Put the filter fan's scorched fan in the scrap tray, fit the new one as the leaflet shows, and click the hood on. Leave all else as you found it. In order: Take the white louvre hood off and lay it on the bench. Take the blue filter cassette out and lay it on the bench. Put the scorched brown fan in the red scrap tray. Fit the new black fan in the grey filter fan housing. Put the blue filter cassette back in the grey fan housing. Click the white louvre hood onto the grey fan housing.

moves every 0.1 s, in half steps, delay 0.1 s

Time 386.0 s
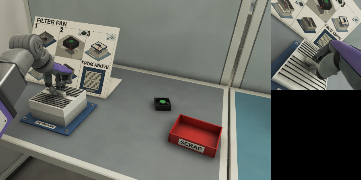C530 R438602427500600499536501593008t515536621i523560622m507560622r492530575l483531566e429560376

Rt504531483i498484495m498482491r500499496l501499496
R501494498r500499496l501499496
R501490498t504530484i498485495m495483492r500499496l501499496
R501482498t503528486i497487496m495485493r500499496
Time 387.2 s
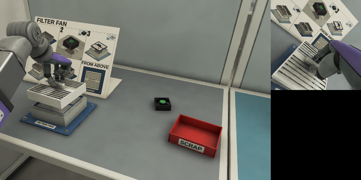C530 R439593427500600499536501593009t516536621i523560622m506559623r492528565l483531557e429553377

Rt502523490
Rt502522490
R511498494t501520491i498491497m499489495l501500500
R530498487500498500500t501519492m499490495
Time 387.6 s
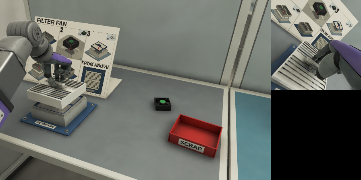C530 R439593427500600499536501593009t516536621i524560622m507559623r492529564l483531557e429553377

R556498477t501518493i499492498
R581498464502498501500m499491496
R602498457t501517493i499492498
R611496457503498499500
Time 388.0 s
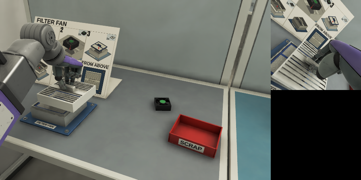C530 R451593422500600500534500594009t516536622i524560622m506559623r492529564l483531556e437553373

R612496458t500516493i499493498
R610496454
R602506457501500498500
R588518464
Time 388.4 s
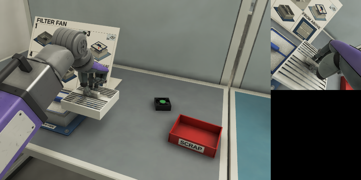C530 R473593413500600501534499594009t515536621i524560622m506560623r492529564l483531556e455553365

R567538472501500498500
R538554482
R516566489
R504568495501500498500
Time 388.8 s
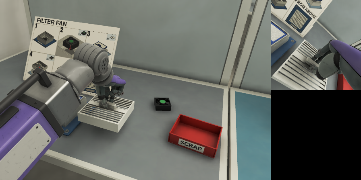C530 R484602408500600501533499594009t515536621i524560622m506560623r492529564l483531556e466559360

R502560496
R501546498
R501526498
R499510497
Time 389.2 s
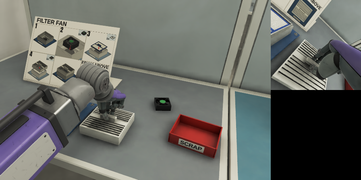C530 R485614408501600502533498594009t515536621i524560622m506560623r492529564l483531556e466571359

hold
Rt500515494
hold
Rt500511496i499495499m500493497
R500498500t500504499i500498500m500498499
Rt500499500i500501500m500501500r500500499
R500496500r500500501
Ri500501500m500501500r499500500
